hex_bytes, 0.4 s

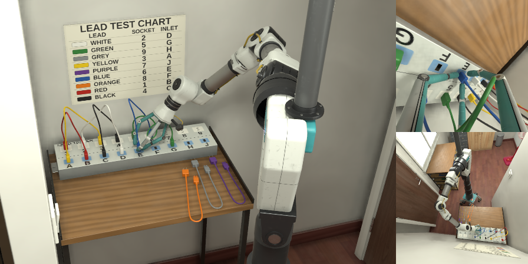R -181 1228 1728, -56 81 -15, -74 -58 -34, 27, tips 0 -16 198, 19 11 199, -19 11 199. Base. Camera 2116, 2 56 83, 100 -3 0

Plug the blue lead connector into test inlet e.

818828758800800800CE98007D18177F37EF7FB8117E0808800800800
